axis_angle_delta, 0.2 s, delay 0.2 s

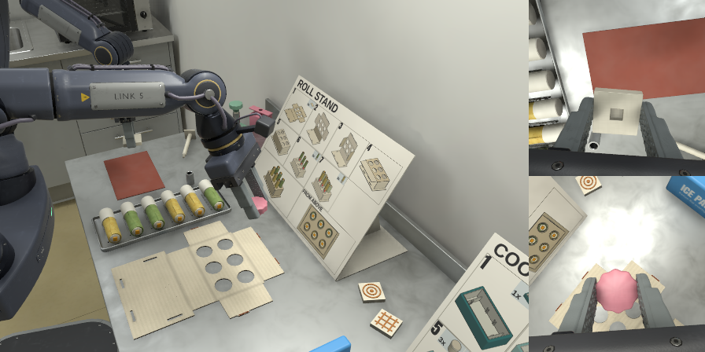R 624 -299 1094, 34 -22 -91, -54 -84 0, 36. L 396 118 1024, 0 0 -100, -1 100 0, 43. Base. Camera 493 -926 1610, 19 79 -58, 97 -23 -1

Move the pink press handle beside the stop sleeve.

right position: 0.0 0.0 0.0; gripper: 3.2
left position: 0.0 0.0 0.0; gripper: 3.7
base: -0.1 1.7 -1.1
